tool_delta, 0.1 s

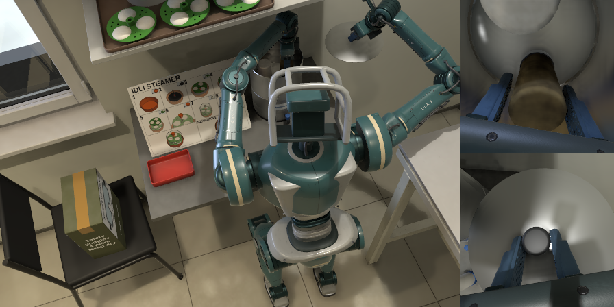R 318 1154 1179, -28 86 41, 82 0 57, 31. L 76 1269 1184, 0 100 0, 3 0 100, 59. Base. Camera 1491, -9 84 53, 99 11 0

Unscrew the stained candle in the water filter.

R500500499500500500469 L500500500500500558500 B500500500
